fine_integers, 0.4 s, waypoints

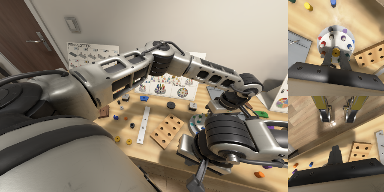R 255 -16 885, 0 0 -100, -24 97 0, 0. L 486 -39 870, 0 0 -100, -69 73 0, 24. Base. Head 40 45. Camera 102 52 1269, 54 45 -71, 64 -77 0
25496,-1630,88457,-3871,31148,-23,0,48649,-3856,87047,-11574,29193,3,2403,0,0,0,6973,7858

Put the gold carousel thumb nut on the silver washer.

25508,-1632,88477,-3870,31147,-23,45,48689,-3834,86017,-11582,29189,4,0,-5,-5,-1,6980,7856
